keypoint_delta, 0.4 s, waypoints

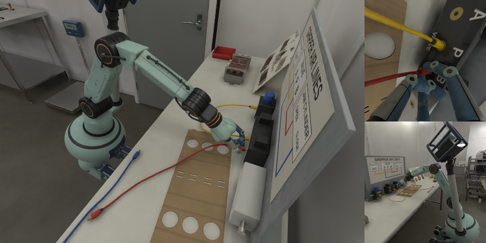R 224 551 467, 70 70 -16, 60 -70 -39, 20, tips 0 28 101, 11 -3 144, -13 -2 144. Base. Camera 618, 1 67 74, 100 -1 0

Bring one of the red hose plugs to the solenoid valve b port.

R498501501509489493491510505t500500500i482502492m519500491 B500500500
